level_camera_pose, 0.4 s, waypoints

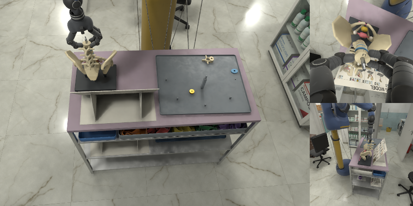R -274 957 879, 4 100 1, 94 -5 33, 31, tips 0 -27 158, 15 26 160, -15 26 160. Base. Camera 2159, 5 86 51, 100 -6 0
R431739470504600501594495533031t500500500i500500500m500500500 B500500500

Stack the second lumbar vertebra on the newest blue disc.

R432742470504600501594496533016t500505498i500494498m500495499
